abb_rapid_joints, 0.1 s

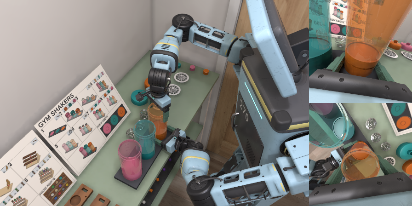R joints 104 45 -100 114 -89 83 -143, 401 -191 173, 0 0 -100, 52 -85 0, 91. L joints 71 0 -120 89 -34 -54 -65, 396 -185 32, 66 -72 -22, -74 -67 0, 82. Torso joints 515. Base. Camera 500 602 1106, -7 -67 -74, -99 11 0
T_ROB_R: MoveAbsJ [103.7,44.6,-99.8,113.8,-88.7,83.1,-142.8], vmax, fine, tool0;
T_ROB_R: g_MoveTo 90.9;
T_ROB_L: MoveAbsJ [71.4,0.4,-120.5,89.1,-34.0,-54.0,-65.0], vmax, fine, tool0;
T_ROB_L: g_MoveTo 82.2;
Set_torso [514.9];
Set_base [0.0,0.0,0.0];

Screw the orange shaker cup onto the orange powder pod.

T_ROB_R: MoveAbsJ [103.4,44.7,-99.7,113.9,-89.0,83.0,-115.2], vmax, fine, tool0;
T_ROB_R: g_MoveTo 80.2;
T_ROB_L: MoveAbsJ [70.7,-0.3,-120.0,89.2,-32.4,-56.9,-66.4], vmax, fine, tool0;
T_ROB_L: g_MoveTo 72.2;
